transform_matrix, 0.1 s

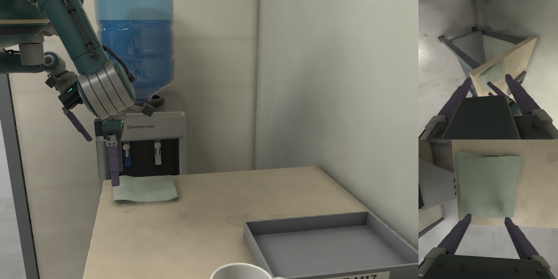R 179 -164 51, 0 0 -100, -74 -67 0, 78. L 271 -2 120, 9 -69 -72, 55 -56 61, 80. Camera -412 -857 409, 78 55 -30, 58 -81 0
right matrix: 0.673 -0.740 0.001 0.179 -0.740 -0.673 0.000 -0.164 0.001 -0.001 -1.000 0.051; gripper: 0.078
left matrix: 0.829 0.551 0.093 0.271 0.453 -0.564 -0.690 -0.002 -0.328 0.615 -0.717 0.120; gripper: 0.080

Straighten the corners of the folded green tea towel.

right matrix: 0.672 -0.740 -0.001 0.180 -0.740 -0.672 -0.001 -0.163 0.000 0.001 -1.000 0.060
left matrix: 0.829 0.551 0.093 0.271 0.453 -0.564 -0.690 -0.002 -0.328 0.614 -0.718 0.120
